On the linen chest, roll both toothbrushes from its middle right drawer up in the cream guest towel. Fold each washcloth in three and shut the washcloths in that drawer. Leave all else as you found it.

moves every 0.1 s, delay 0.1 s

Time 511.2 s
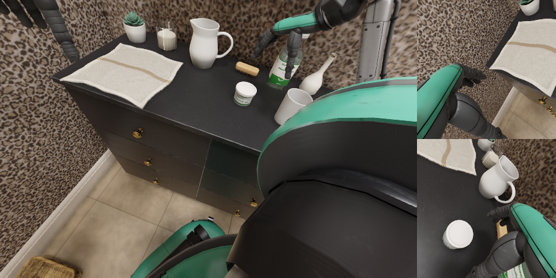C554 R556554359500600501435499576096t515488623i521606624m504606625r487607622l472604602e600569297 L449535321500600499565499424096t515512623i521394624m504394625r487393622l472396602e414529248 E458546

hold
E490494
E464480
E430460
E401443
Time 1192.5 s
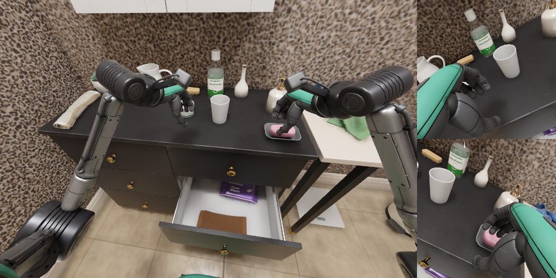C545 R551569340478596519513483598046t515516624i521577625m504577625r487578622l472580609e595585255 L486571349527595513484518403047t515484624i521422625m504422625r487422622l472420610e423589278 E508536

B500473500
B500462500
B500454499
B500448499
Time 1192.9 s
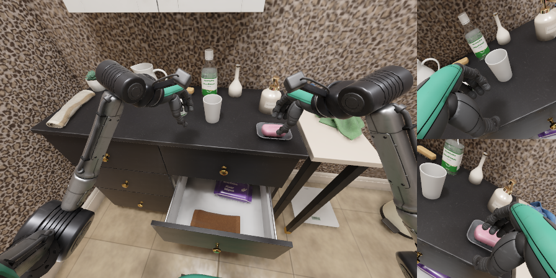C545 R551569340479596519513483598046t515516624i521577625m504577625r487578622l472580609e596585255 L486571349527595513484518403047t515484624i521422625m504422625r487422622l472420610e424589278 E508536

B500443500
B500439500
B500438499
B500438499
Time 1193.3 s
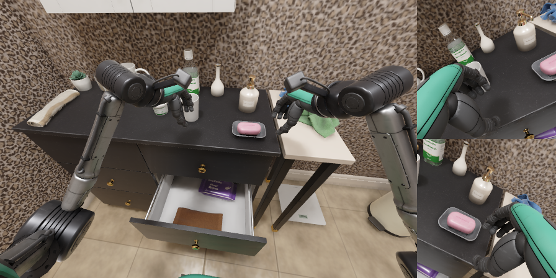C545 R551569340478596519513483598046t515516624i521577625m504577625r487578622l472580609e595585255 L486571349527595513484518403047t515484624i521422625m504422625r487422622l472420610e424589278 E508536

B500441500
B500446500
B500452500
B500460500
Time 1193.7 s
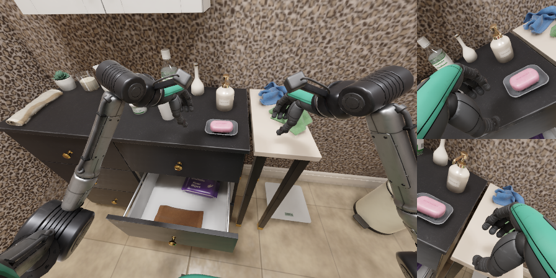C545 R551570340478596519513483598046t515516624i521577625m504577625r487578622l472580609e594585255 L485571349527596513484518403047t515484624i521422625m504422625r487422622l472420610e422589278 E508536

B500470500
B500480499
B500490500
B501491500
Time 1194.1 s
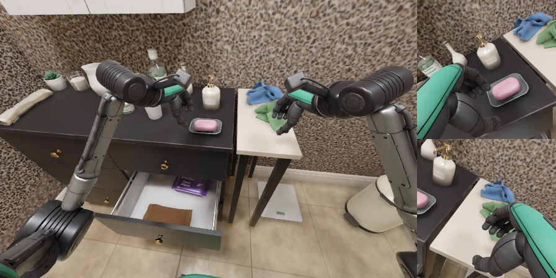C545 R550570340478596519513483598046t515516624i521577625m504577625r487578622l472580609e594585255 L485571349526596513484518403047t515484624i521422625m504422625r487422622l472420610e422589278 E508536

B504482500
B509467500
B512454500
B514445499
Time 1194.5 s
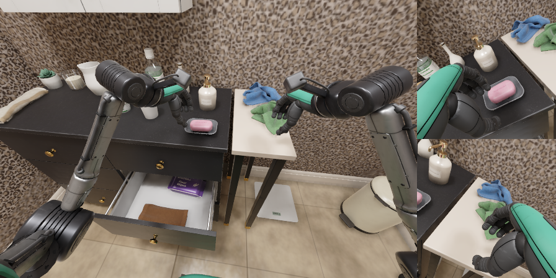C545 R551569340479596519513483598046t515516624i521577625m504577625r487578622l472580609e597585255 L486571349528595513484518403047t515484624i521422625m504422625r487422622l472420610e425589279 E508536

B515441500
B515442500
B513447500
B511456500
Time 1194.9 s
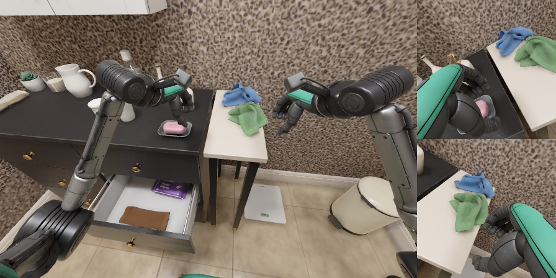C545 R551569340478596519513483598046t515516624i521577625m504577625r487578622l472580609e595585255 L485571349527595513484518403047t515484624i521422625m504422625r487422622l472420610e423589278 E508536

B508467500
B505482500
hold
hold
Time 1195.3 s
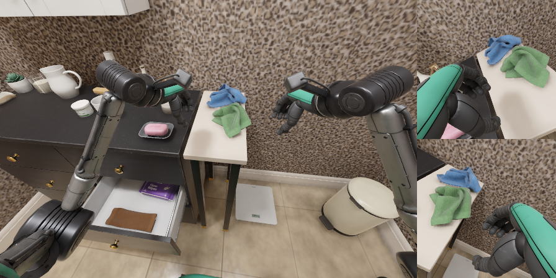C545 R550570340478596519513483598046t515516624i521577625m504577625r487578622l472580609e593585255 L485571349526596513484517403047t515484624i521422625m504422625r487422622l472420610e422589278 E508536

hold
hold
hold
hold
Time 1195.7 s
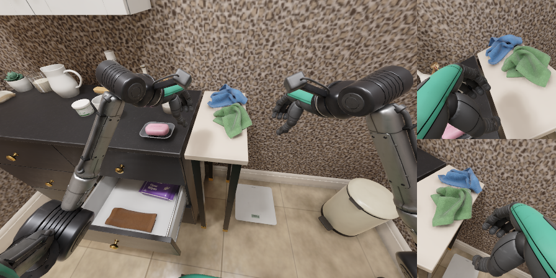C545 R551569340478596519513483598046t515516624i521577625m504577625r487578622l472580609e595585255 L486571349527595513484518403047t515484624i521422625m504422625r487422622l472420610e423589278 E508536

hold
hold
R500501500502499500500 L501500500
R501503501503499500500 L503502499501501500500
